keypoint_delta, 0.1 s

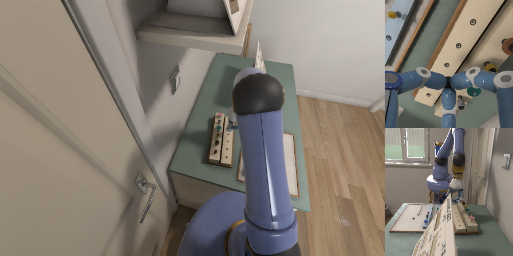R 203 659 490, 0 100 0, -98 0 21, 7, tips 0 -12 132, 10 5 132, -10 6 132. Base. Camera 783, 0 80 60, 100 0 0

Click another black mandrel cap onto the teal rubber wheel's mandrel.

R459499522494499502507499498t500502498i496498498m503498498 B500500500
